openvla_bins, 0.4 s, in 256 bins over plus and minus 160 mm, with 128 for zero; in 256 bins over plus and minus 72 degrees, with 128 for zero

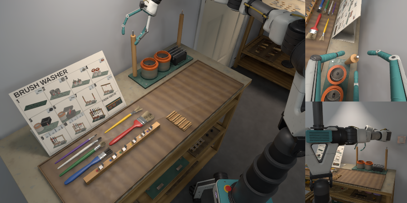R -102 -322 1144, -53 73 43, -41 -66 63, 86, tips 0 -49 199, 43 24 199, -43 24 200. Base. Camera 851, 2 -70 -72

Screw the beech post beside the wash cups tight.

128 130 125 137 140 112 125 128 128 128 128 128 128 128 128 128 128 128 128
